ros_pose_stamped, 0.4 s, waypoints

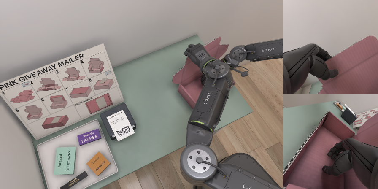R 571 -41 795, -5 2 -100, 20 98 1, 28, tips 13 19 104, 18 61 106, 4 60 105, -10 61 102, -23 62 92. L 661 34 1009, 40 -27 -88, -91 3 -42, 16, tips 13 -24 105, 18 -51 106, 3 -54 105, -11 -51 102, -23 -56 92. Base. Camera 372 501 1738, 34 -24 -91, -58 -81 0
right_pose: {position: {x: 0.5714, y: -0.0414, z: 0.7951}, orientation: {x: -0.101, y: -0.995, z: -0.009, w: 0.024}}
right_gripper: {position: 0.0283}
right_thumb: {thumb_x: 0.0127, thumb_y: 0.0192, thumb_z: 0.1044}
right_index: {index_x: 0.0177, index_y: 0.0606, index_z: 0.1056}
right_middle: {middle_x: 0.0037, middle_y: 0.0597, middle_z: 0.1050}
right_ring: {ring_x: -0.0101, ring_y: 0.0608, ring_z: 0.1022}
right_little: {little_x: -0.0231, little_y: 0.0624, little_z: 0.0921}
left_pose: {position: {x: 0.6614, y: 0.0341, z: 1.0088}, orientation: {x: -0.652, y: 0.716, z: -0.242, w: 0.057}}
left_gripper: {position: 0.0160}
left_thumb: {thumb_x: 0.0131, thumb_y: -0.0238, thumb_z: 0.1045}
left_index: {index_x: 0.0178, index_y: -0.0506, index_z: 0.1056}
left_middle: {middle_x: 0.0034, middle_y: -0.0542, middle_z: 0.1050}
left_ring: {ring_x: -0.0105, ring_y: -0.0507, ring_z: 0.1024}
left_little: {little_x: -0.0232, little_y: -0.0565, little_z: 0.0921}
base: {forward: 0.0000, left: 0.0000, turn_left: 0.000}

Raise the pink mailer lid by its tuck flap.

right_pose: {position: {x: 0.5709, y: -0.0411, z: 0.7887}, orientation: {x: -0.100, y: -0.995, z: -0.011, w: 0.025}}
right_gripper: {position: 0.0301}
right_thumb: {thumb_x: 0.0117, thumb_y: 0.0192, thumb_z: 0.1044}
right_middle: {middle_x: 0.0027, middle_y: 0.0640, middle_z: 0.1060}
right_ring: {ring_x: -0.0102, ring_y: 0.0606, ring_z: 0.1021}
right_little: {little_x: -0.0232, little_y: 0.0623, little_z: 0.0921}
left_pose: {position: {x: 0.6623, y: 0.0342, z: 1.0081}, orientation: {x: -0.653, y: 0.716, z: -0.242, w: 0.057}}
left_gripper: {position: 0.0010}
left_thumb: {thumb_x: 0.0122, thumb_y: -0.0312, thumb_z: 0.1045}
left_index: {index_x: 0.0179, index_y: -0.0412, index_z: 0.1049}
left_middle: {middle_x: 0.0034, middle_y: -0.0467, middle_z: 0.1050}
left_ring: {ring_x: -0.0106, ring_y: -0.0419, ring_z: 0.1025}
left_little: {little_x: -0.0233, little_y: -0.0466, little_z: 0.0921}
